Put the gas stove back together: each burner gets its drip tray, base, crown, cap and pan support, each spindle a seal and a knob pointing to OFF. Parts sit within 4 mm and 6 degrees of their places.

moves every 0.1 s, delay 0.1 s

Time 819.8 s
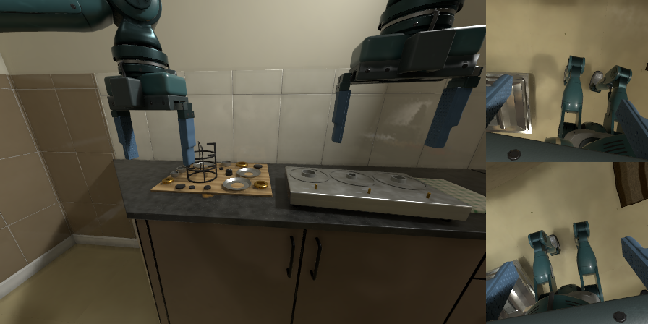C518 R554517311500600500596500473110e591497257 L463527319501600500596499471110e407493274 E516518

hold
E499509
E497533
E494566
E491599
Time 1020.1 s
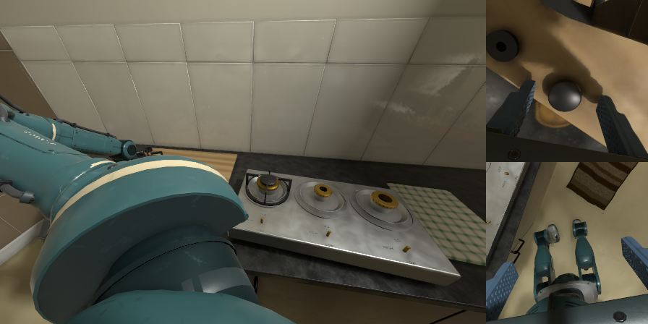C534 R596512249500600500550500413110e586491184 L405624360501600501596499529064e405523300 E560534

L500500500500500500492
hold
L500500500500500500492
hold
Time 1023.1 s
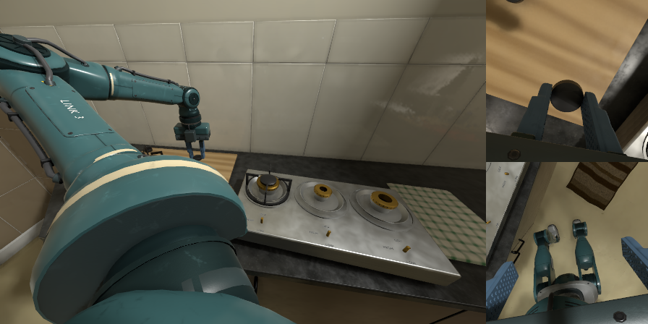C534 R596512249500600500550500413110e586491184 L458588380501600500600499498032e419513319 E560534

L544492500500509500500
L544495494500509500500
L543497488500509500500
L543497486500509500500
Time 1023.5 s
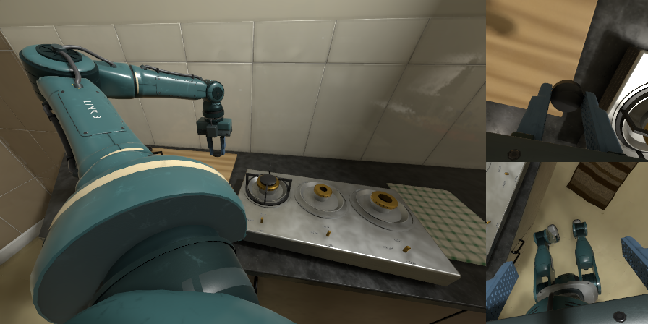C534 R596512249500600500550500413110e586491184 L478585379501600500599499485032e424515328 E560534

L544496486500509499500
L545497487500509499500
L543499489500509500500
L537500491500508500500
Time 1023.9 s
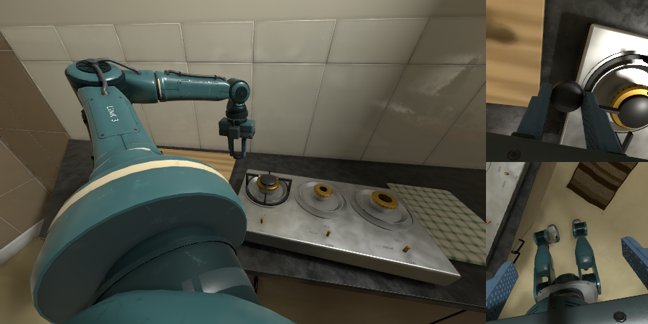C534 R596512249500600500550500413110e586491184 L497583373501600500596499472032e431521337 E560534

L530499492500506499500
L527499493500506499500
L524499493500505500500e518515514
L522499494500504500500e518490507
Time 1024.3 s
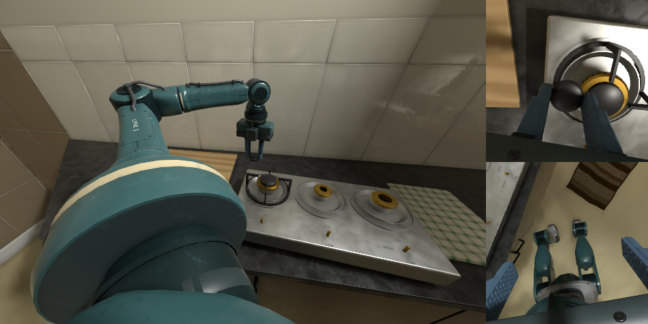C534 R596512249500600500550500413110e586491184 L510583370501600500593499463032e439532346 E560534

L523498494500504499500e519471502
L524498494500505499500e521469500
L527499491500506499500e525472500
L535500486500508499500e533473500
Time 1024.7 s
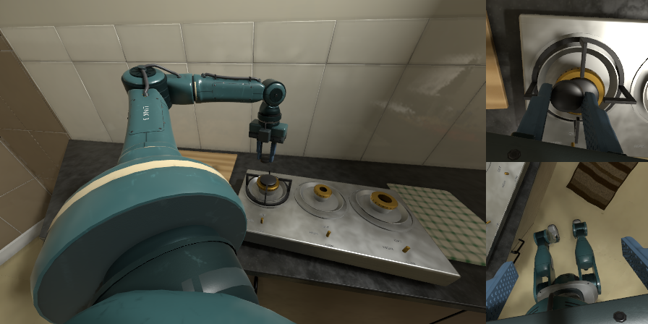C534 R596512249500600500550500413110e586491184 L520583367501600500590499456032e447524348 E560534

L541499481500509500500
L543500476500510500500
L543501473500510499500
L543501474500510499500
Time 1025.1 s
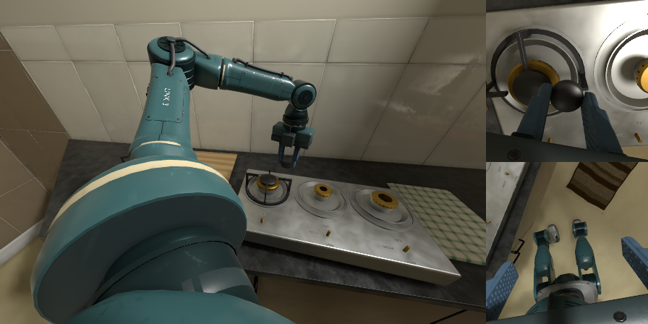C534 R596512249500600500550500413110e586491184 L537583358500600500583500444032e464512348 E560534

L542503477500509499500
L540507482500507499500
L536510488500505499500
L530513494500503499500e531507500
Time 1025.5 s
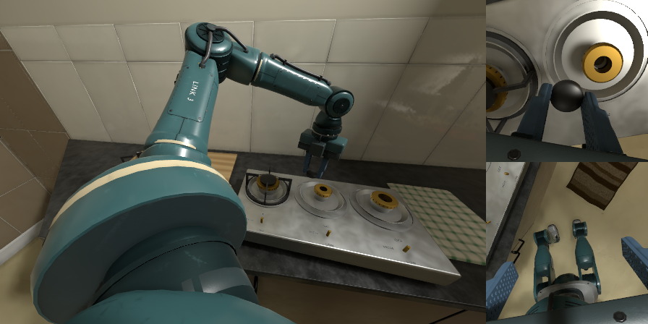C534 R596512249500600500550500413110e586491184 L555585349501600500576500435032e483507346 E560534

L524515498500502499500e524512503
L519515501500502500500e519513503
L513514501
L506512500
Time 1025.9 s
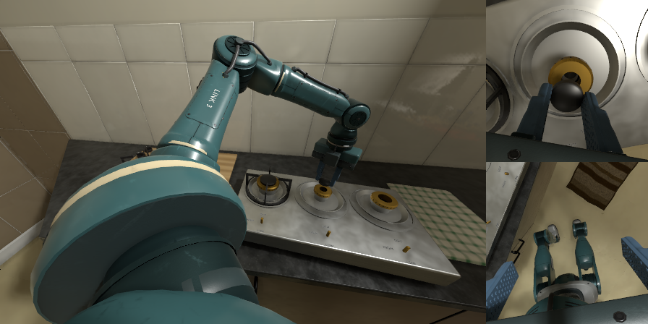C534 R596512249500600500550500413110e586491184 L565592348500600500574499432032e495512346 E560534

L502508500
L500506500
L499504500
hold
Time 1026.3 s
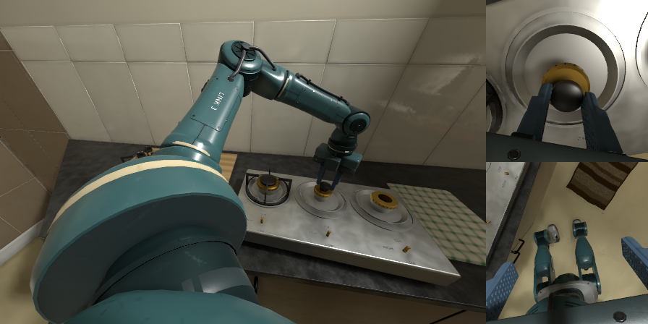C534 R596512249500600500550500413110e586491184 L566596348501600500573499432032e497513346 E560534

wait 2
L500500500
L500501501
L500502501
L500502500
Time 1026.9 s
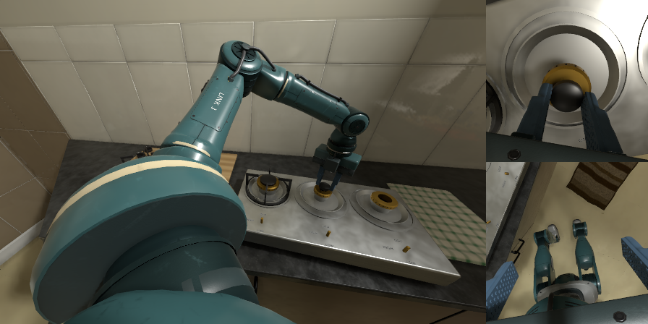C534 R596512249500600500550500413110e586491184 L566596348501600500573499432032e497514346 E560534

L499502500
L499502500
L500502500
L500503500
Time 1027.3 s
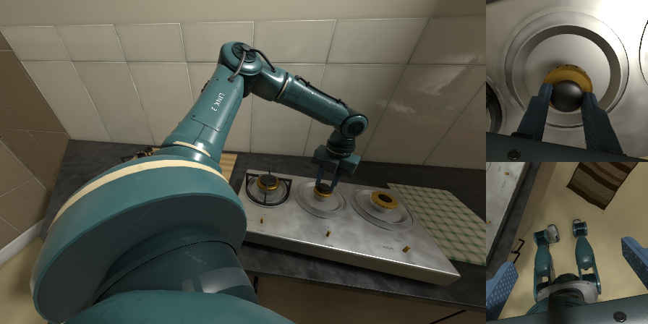C534 R596512249500600500550500413110e586491184 L566597348501600500573499432032e497514346 E560534

L500503500
hold
L500501500
L500502500
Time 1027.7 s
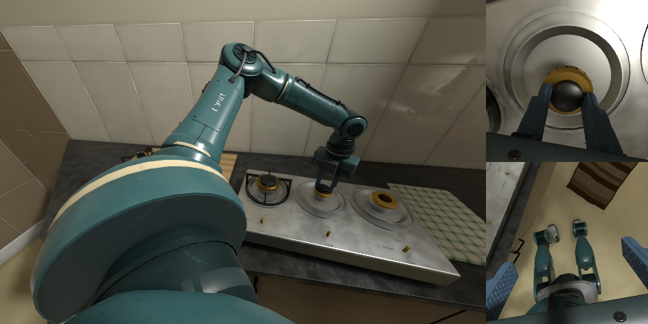C534 R596512249500600500550500413110e586491184 L566598348501600500574499432032e498514347 E560534

hold
hold
L500502500500500500514
L500502500500500500512
hold
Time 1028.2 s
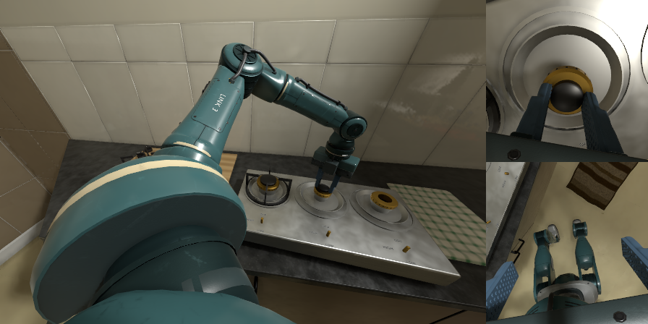C534 R596512249500600500550500413110e586492184 L566598348501600500573499432033e498515347 E560534

hold
hold
Le502493495
Le505488492
L500498500e504489492
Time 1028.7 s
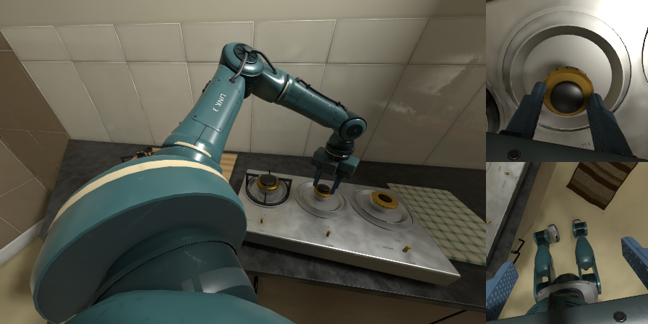C534 R596512249500600500550500413110e586491184 L566599348501600500574499432044e498513346 E560534

L500494500e501492495
L498490501
L493484502500499500500
L485480505500497500500
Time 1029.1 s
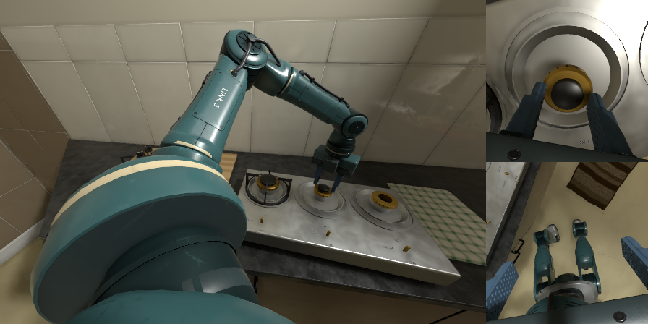C534 R596512249500600500550500413110e586491184 L566597348501600500573499432044e499510344 E560534

L474480512500495500500
L464483518500493500500
L457487522500492500500
L454488523500491500500
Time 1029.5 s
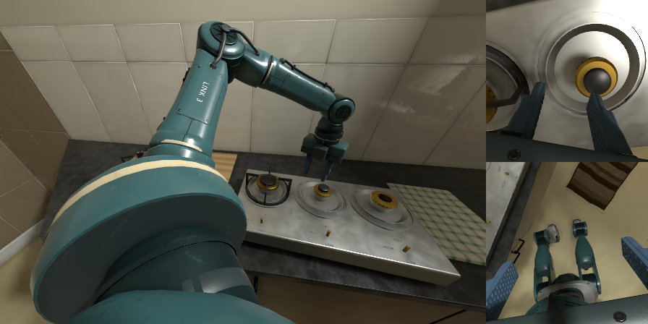C534 R596512249500600500550500413110e586491184 L555588353501600500578499438044e486507345 E560534

L453489522500491501500
L453490520500491501500
L453495518500491501500
L452498517500491501500e454519498
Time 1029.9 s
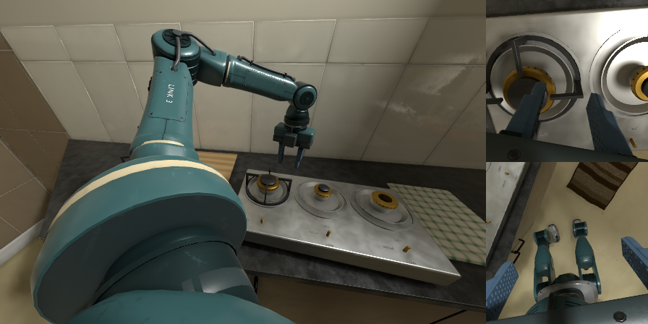C534 R596512249500600500550500413110e586491184 L535583362502600500586499449044e464510347 E560534

L452499517500490501500e456521495
L454498517500490501500e458525494
L457500514500492501500
L459502512500492501500
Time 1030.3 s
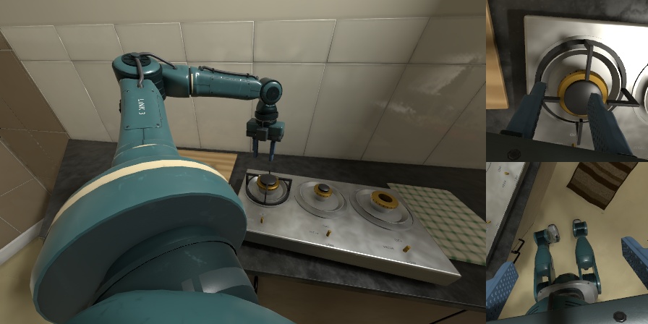C534 R596512249500600500550500413110e586491184 L515582369502600500592498461044e444520345 E560534

L457501512500492501500
L452499514500491501500
L447498515500491501500
L446497516500491501500
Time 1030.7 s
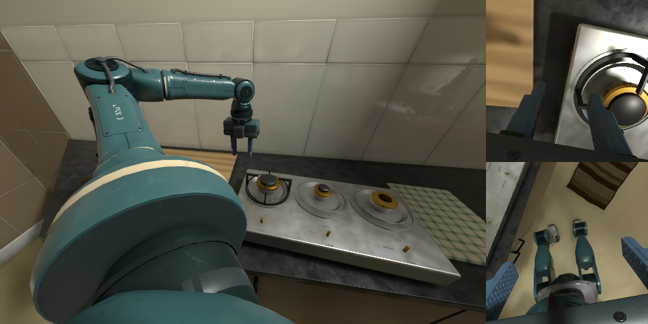C534 R596512249500600500550500413110e586491184 L496583375502600500596498473044e432519337 E560534

L449497516501491500500
L452498514501491500500
L457500510500492501500
L462503505500493501500
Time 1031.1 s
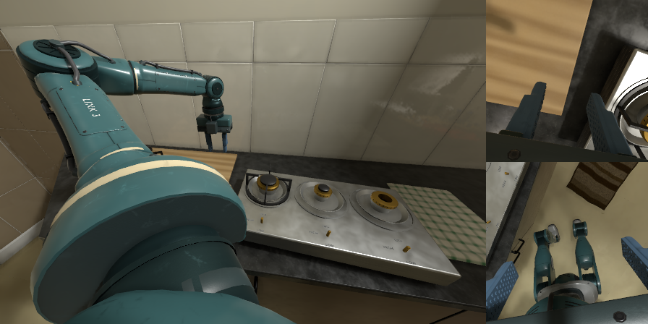C534 R596512249500600500550500413110e586491184 L474582381502600501599498486044e424514326 E560534

L463503502500494501500
L463501501500494500500
L463501500500494500500
L463502499500495501500
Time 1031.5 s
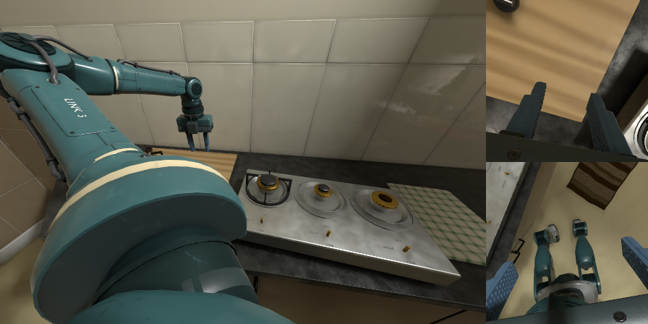C534 R596512249500600500550500413110e586491184 L457583383502600500600498496044e420512320 E560534

L464502500500495501500
L465503501500494500500
L465503502500494500500
L464503501500495500500
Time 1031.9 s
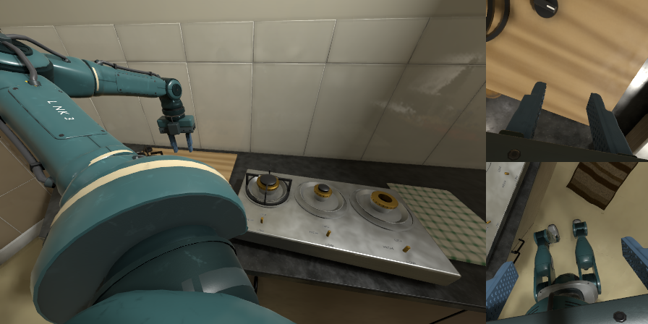C534 R596512249500600500550500413110e586491184 L441584383502600501600498504044e416512314 E560534

L463503500500494501500
L463503500500494501500
L464504501500495500500e498502498
L464505502500495500500e498503499
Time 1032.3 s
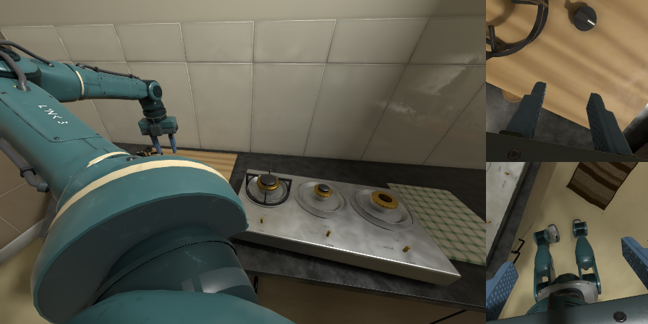C534 R596512249500600500550500413110e586491184 L427585383501600501599498512044e414514311 E560534

L464505503500494501500
L464505503500494500500
L465505503500494500500
L467504502500495500500
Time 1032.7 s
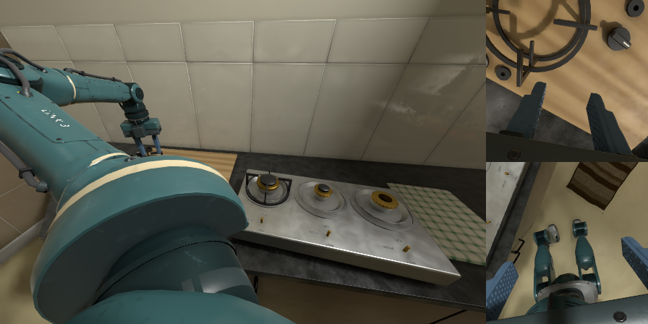C534 R596512249500600500550500413110e586491184 L409587384502600501598498521044e412516311 E560534

L474505502500496501500
L481507501500497501500
L489509501
L496509500500499500500
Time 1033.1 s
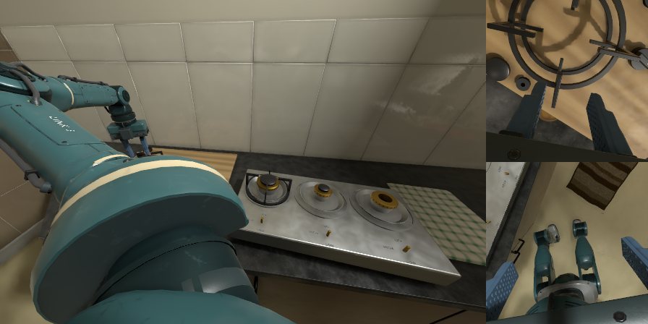C534 R596512249500600500550500413110e586491184 L399589385502600501596498527044e412520313 E560534

L500507500
L500505499
hold
hold
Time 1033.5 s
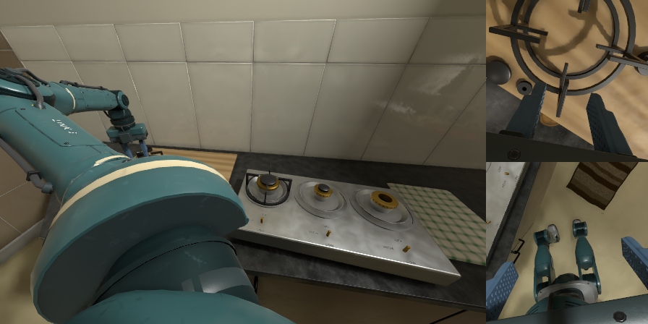C534 R596512249500600500550500413110e586491184 L397593384502600501596498528044e411522313 E560534

hold
L500501500
L500503500
L500505500
L500505500
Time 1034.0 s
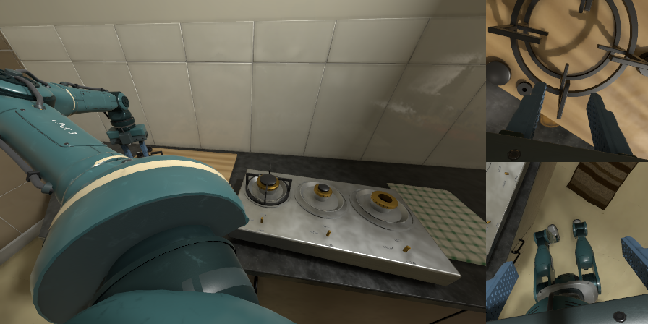C534 R596512249500600500550500413110e586491184 L396594384502600501596498528044e411522313 E560534

L500506500
L500506499
L500506499
L499505500
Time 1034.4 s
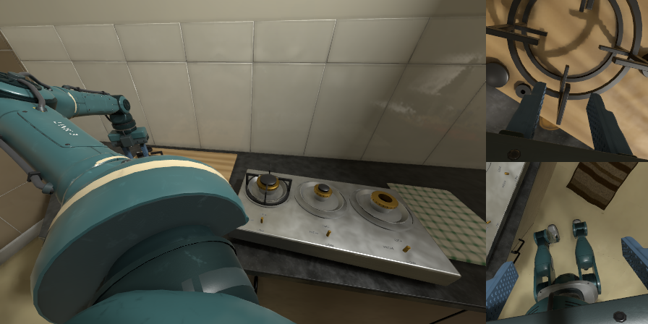C534 R596512249500600500550500413110e586491184 L396597384502600501596498528044e411523313 E560534

L499505501
hold
hold
hold
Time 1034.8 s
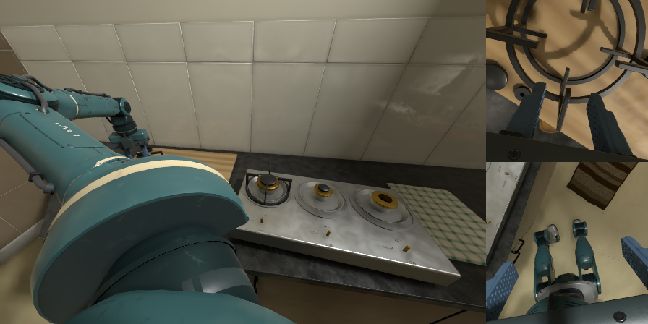C534 R596512249500600500550500413110e586491184 L396598384502600501596498528044e411524314 E560534

L500500499500500500460
L500500500500500500460
L500500500500500500460
L500500500500500500467
hold
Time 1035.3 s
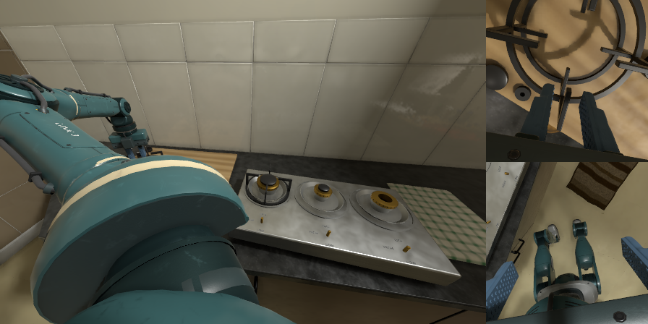C534 R596512249500600500550500413110e586491184 L396598384502600501596498528024e410524314 E560534

hold
hold
hold
hold
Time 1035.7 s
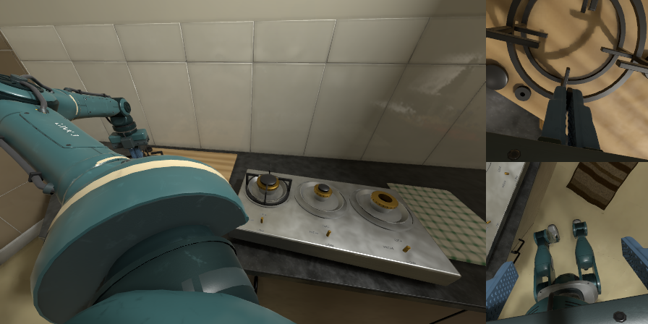C534 R596512249500600500550500413110e586491184 L396598384502600501596498528004e410524314 E560534

hold
L500498500
L500496500
L500493500
L499490500
L499488500
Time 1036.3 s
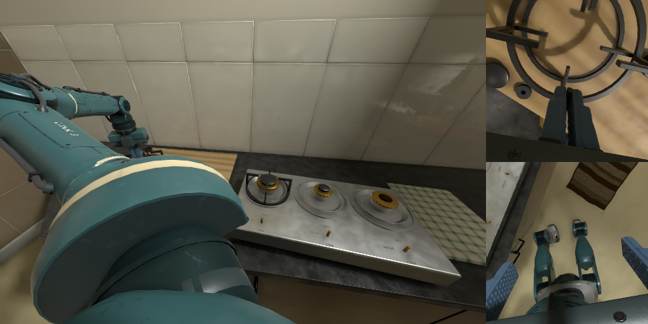C534 R596512249500600500550500413110e586491184 L396596384502600500596498528004e411523313 E560534

L500488501
L500491500
L500493500
hold
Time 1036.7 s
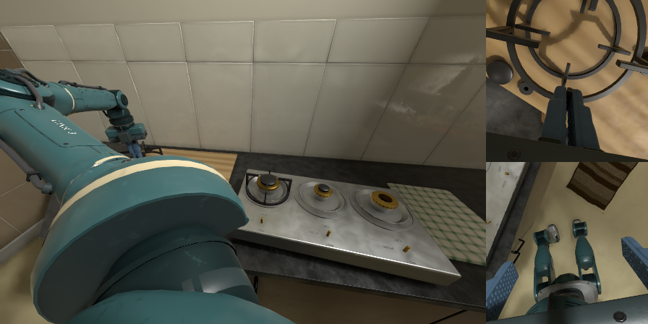C534 R596512249500600500550500413110e586491184 L396592384502600500596498528004e411522313 E560534

hold
hold
L507497500501501501500
L515493499
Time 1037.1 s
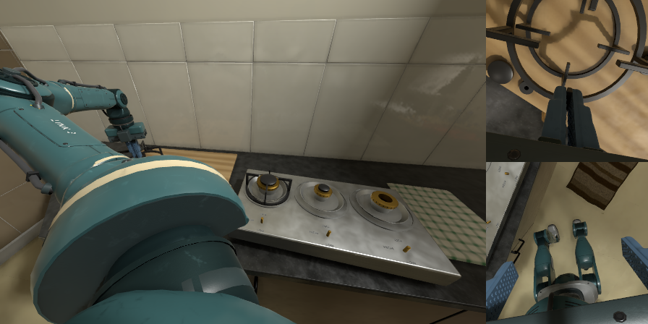C534 R596512249500600500550500413110e586491184 L396592384502600500596498528004e411522313 E560534

L526487498500501500500
L535484498500502500500
L539483499500503500500
L539482499e507484499
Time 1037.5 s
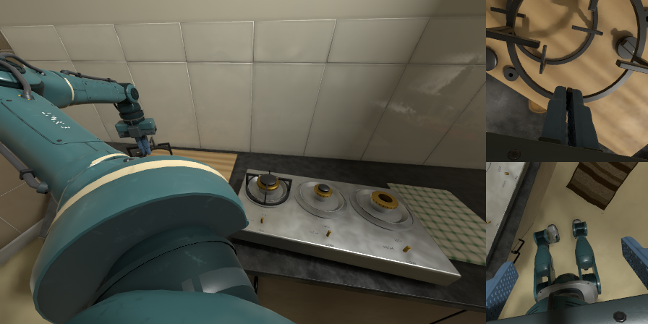C534 R596512249500600500550500413110e586491184 L409587384501600500597499526004e412517311 E560534

L540484498500502499500e508485500
L542487497501503500500
L543489495501504500500
L543491493500504500500
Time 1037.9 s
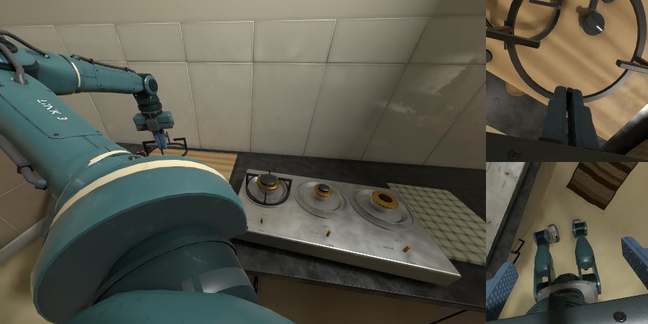C534 R596512249500600500550500413110e586491184 L427580382500600501598499522004e415511310 E560534

L544494493500504499500
L545495492500505499500
L544495491500505499500
L543495490500505500500
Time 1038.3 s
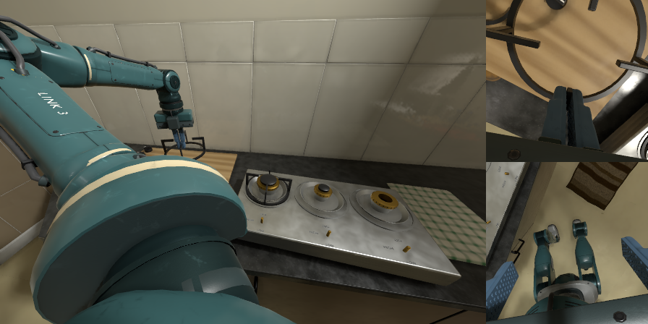C534 R596512249500600500550500413110e586491184 L446578379501600500599499515004e418507312 E560534

L543495491501505500500
L544496491501504499500
L543496491500504499500
L542496491500505500500
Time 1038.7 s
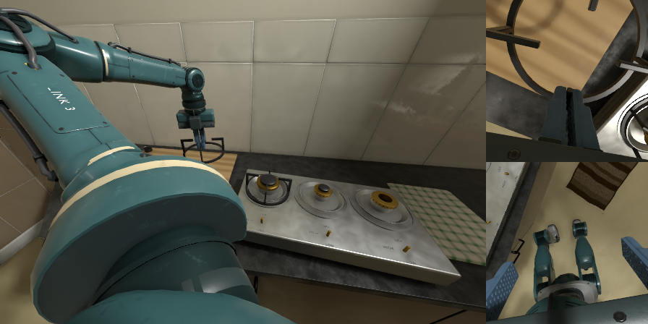C534 R596512249500600500550500413110e586491184 L463576376501600501600499509004e422506315 E560534

L542495490500505500500
L542495488500504499500e514497514
L542496486500504499500e515497514
L540496485501505500500e515498515
